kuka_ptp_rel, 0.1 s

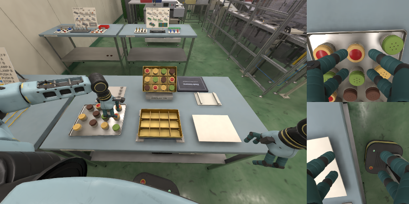R joints 86 94 -92 129 87 -85 -150, 346 -362 973, 0 0 -100, -100 -8 0, 70, tips 19 -43 131, 19 43 131, -19 43 131, -19 -43 131. L joints 103 79 -118 119 85 -76 54, 394 332 929, 0 0 -100, -97 -24 0, 31, tips 19 24 131, 19 -23 131, -19 -23 131, -19 23 131. Torso joints 732. Base. Head 15 50. Camera 126 20 1428, 62 17 -77, 26 -97 0

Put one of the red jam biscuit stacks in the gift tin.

R: PTP_REL {A1 0.01, A2 0.08, A3 0.00, A4 0.07, A5 0.00, A6 0.01, A7 -0.01}
R: GRIP(69.3)
L: PTP_REL {A1 -1.24, A2 -0.41, A3 -0.41, A4 -0.62, A5 -0.80, A6 1.44, A7 0.05}
L: GRIP(33.1)
